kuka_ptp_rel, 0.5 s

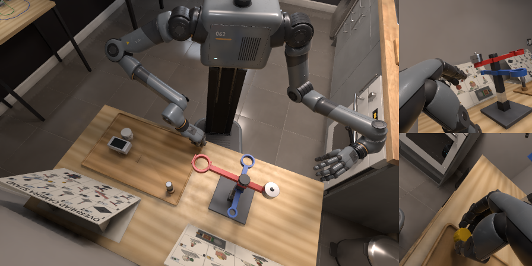R joints 9 72 -54 133 55 -37 -17, 351 -139 61, 0 0 -100, 29 96 0, 21, tips 17 28 123, 25 65 124, 6 66 125, -13 40 60. L joints 7 19 39 95 93 -96 -43, 494 353 209, 15 -73 -67, -68 41 -61, 96, tips 17 13 122, 29 -106 123, 6 -107 125, -18 -107 121. Torso joints 748. Base. Camera 842 -93 976, -51 -3 -86, -8 100 1

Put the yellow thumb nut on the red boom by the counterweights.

R: PTP_REL {A1 0.71, A2 0.03, A3 0.40, A4 0.63, A5 0.36, A6 -0.88, A7 0.71}
R: GRIP(6.3)
R: SET_ring({ring_x -0.1, ring_y 1.0, ring_z -1.9})
L: PTP_REL {A1 0.02, A2 0.02, A3 0.01, A4 -0.07, A5 0.00, A6 -0.01, A7 -0.03}
